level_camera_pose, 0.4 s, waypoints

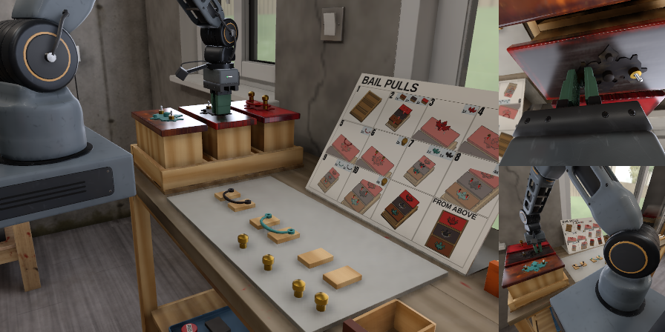R -74 210 1096, 0 100 0, -52 0 85, 12. Base. Camera 376, 0 32 95, 100 0 0
R482553524500600500448500585012 B500500500

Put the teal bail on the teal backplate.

R482552524500600500448500585027
